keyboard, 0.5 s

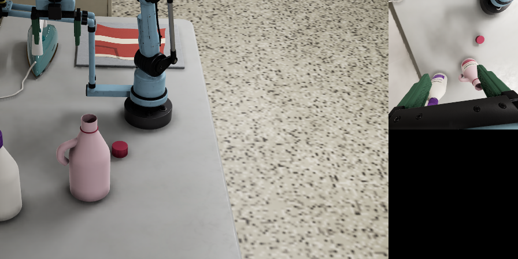R -291 848 1524, 0 100 0, 100 0 10, 94. Camera 1984, 5 59 81, 100 -9 0

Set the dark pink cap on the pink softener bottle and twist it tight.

> d28 f35 w4 q9 x22
